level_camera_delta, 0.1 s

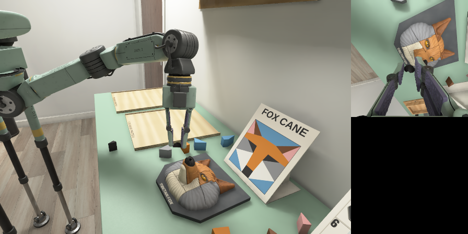R 11 298 455, -1 98 -21, 100 2 4, 22. Base. Camera 1311, 1 45 89, 100 -2 0

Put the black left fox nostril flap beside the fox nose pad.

R514498500491466499497 B500500500
